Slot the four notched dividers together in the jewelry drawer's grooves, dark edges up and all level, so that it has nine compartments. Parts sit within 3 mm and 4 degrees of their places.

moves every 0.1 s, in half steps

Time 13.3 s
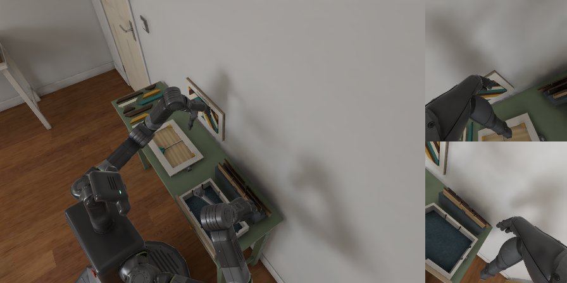C552 R518723340500600500574500567096t515488623i521606624m504606625r487607622l472604602e520728270 L482719452500600500426500433096t515512623i521394624m504394625r487393622l472396602e413730441

R497498501 L497498501
R496492500 L496492500
R495482497e498488499 L495482497e501488494
R495468497501500498500e493474496 L493468496501500498500e500474488
R494456499e490462494 L493456496e498462483
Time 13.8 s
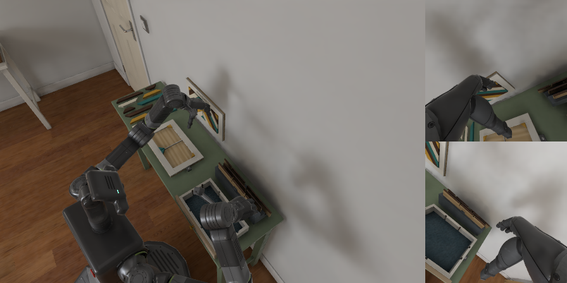C552 R518718340500600500574499567096t515488623i521606624m504606625r487607622l472604602e519725270 L482714451500600500426500433096t515512623i521394624m504394625r487393622l472396602e413727439

R494448499e489452496 L494448499e497452480
R494444499e491450500 L496444500e500444479
R497444501e490450501 L499444502e499444481
R499454502e493458501 L499454502e498454483
R499458502e491458495 L497458501e496456486
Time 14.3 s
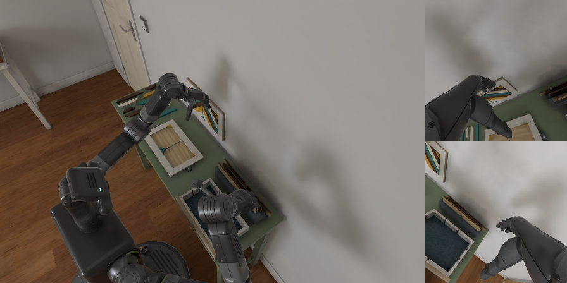C552 R517706339500600500574500567096t515488623i521606624m504606625r487607622l472604602e517713270 L481701451500600500426500433096t515512623i521394624m504394625r487393622l472396602e413714435

R497458501e492460493 L496458500e495458488
R496458500e493460496 L496460500e498460487
R496458500e492460498 L497458501e498458487
R497460501e493462496 L499460502e498460487
R497460501e493460496 L497460501e497460489
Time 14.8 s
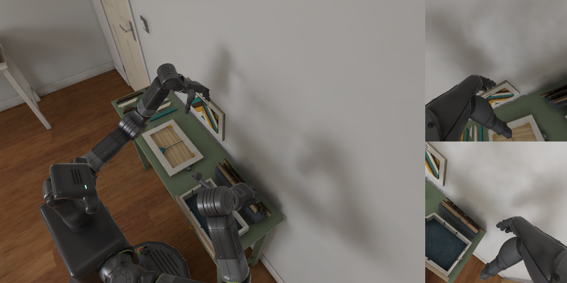C552 R517697339500600500574500567096t515488623i521606624m504606625r487607622l472604602e515702268 L481692451500600500426500433096t515512623i521394624m504394625r487393622l472396602e412703431

R497458501e495460497 L497462501e499460490
R497456501e495458497 L497460501e499458490
R497458501e495456497 L497458501e499456490
R497454501e495452497 L497452501e499452490
R497452501e495452497 L497454501e501452489
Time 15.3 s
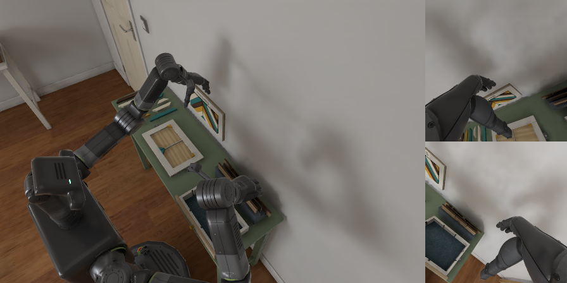C552 R518685339500600500574500567096t515488623i521606624m504606625r487607622l472604602e513691268 L482681451500600500426500433096t515512623i521394624m504394625r487393622l472396602e412692429

R498450503e496450500 L499454502e501452489
R499456502e497454498 L499456502e503456490
R499464502e496460495 L497464501e503466495
R497474501500500500500e497470494 L497474501500500500500e505478496
R496486500 Le504488498
